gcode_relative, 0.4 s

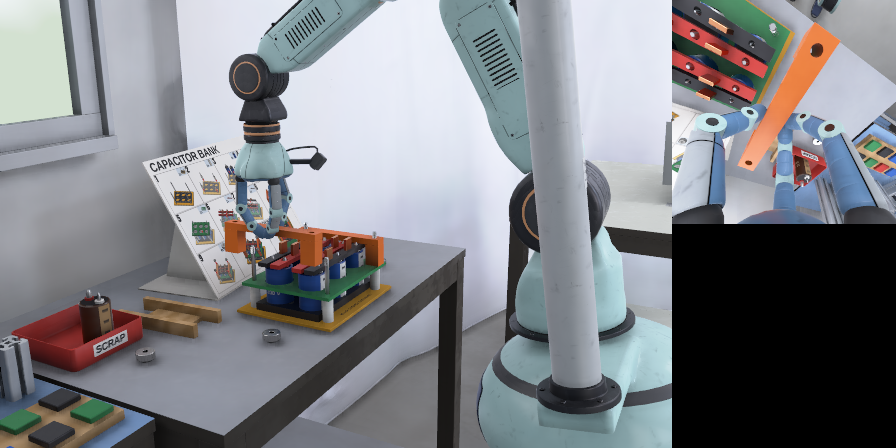R 441 29 181, 0 1 -100, 3 100 1, 15, tips 0 -31 146, 7 4 145, -5 4 146. Base. Camera -218 948 493, 48 -84 -26, -87 -49 -2

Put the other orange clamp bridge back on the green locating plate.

G91 G1 X-4.0 Y-38.3 Z6.0 A0.0 B0.0 C0.0 S0.3
